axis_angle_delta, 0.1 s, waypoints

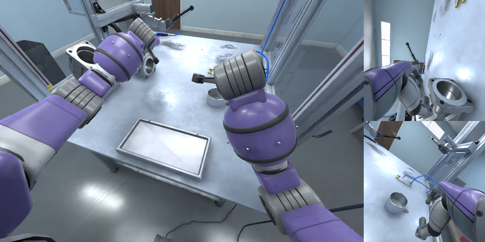R 542 -18 142, 30 -10 -95, 94 -16 31, 23, tips 17 20 106, 17 73 108, 6 44 74, -10 40 66. L 732 405 134, 27 67 -69, -96 23 -15, 23, tips 16 -21 107, 17 -73 108, 6 -43 74, -10 -40 66. Camera 151 25 430, 60 21 -77, 33 -94 0

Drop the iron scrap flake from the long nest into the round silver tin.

right position: 0.8 -0.1 1.0; rotation: 0.00 0.97 -0.26 4.2; gripper: 2.3; thumb: 0.0 0.0 0.0; index: 0.0 0.0 0.0; middle: 0.0 0.0 -0.1; ring: 0.0 0.0 0.0
left position: 0.0 0.0 -0.1; rotation: -0.04 0.99 0.11 0.5; gripper: 2.3; thumb: 0.0 0.0 0.0; index: 0.0 -0.1 0.0; middle: 0.0 0.0 0.0; ring: 0.0 0.0 0.0
